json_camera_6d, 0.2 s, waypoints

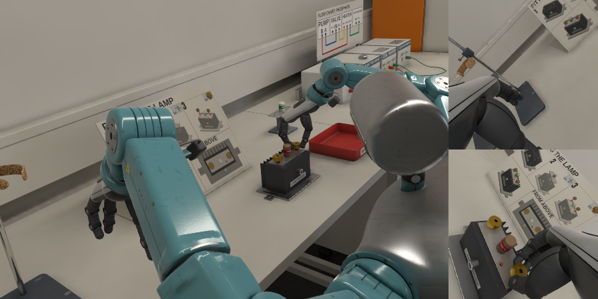R 207 -16 1269, 11 92 39, -97 1 25, 16, tips 16 31 124, 24 62 125, 6 62 125. L -148 137 675, 10 92 39, 75 18 -64, 96, tips 15 12 123, 21 -106 124, 4 -106 125. Base. Camera 603, -10 -92 -39
{"right": {"position": [0.207, -0.016, 1.269], "rotation": [-0.221, 0.399, -0.890, -0.969, 0.009, 0.245], "gripper": 0.016, "thumb": [0.016, 0.031, 0.124], "index": [0.024, 0.062, 0.125], "middle": [0.006, 0.062, 0.125]}, "left": {"position": [-0.148, 0.137, 0.675], "rotation": [0.654, -0.354, 0.669, 0.750, 0.184, -0.636], "gripper": 0.096, "thumb": [0.015, 0.012, 0.123], "index": [0.021, -0.106, 0.124], "middle": [0.004, -0.106, 0.125]}, "base": [0.000, 0.000, 0.000]}

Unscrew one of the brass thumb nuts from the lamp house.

{"right": {"position": [0.205, -0.015, 1.269], "rotation": [0.132, 0.371, -0.919, -0.986, 0.141, -0.085], "gripper": 0.004, "thumb": [0.016, 0.032, 0.124], "index": [0.023, 0.062, 0.125], "middle": [0.005, 0.061, 0.125]}, "left": {"position": [-0.148, 0.138, 0.675], "rotation": [0.654, -0.354, 0.669, 0.750, 0.184, -0.636], "gripper": 0.096, "thumb": [0.015, 0.012, 0.123], "index": [0.021, -0.106, 0.124], "middle": [0.004, -0.106, 0.125]}, "base": [0.000, 0.000, 0.000]}
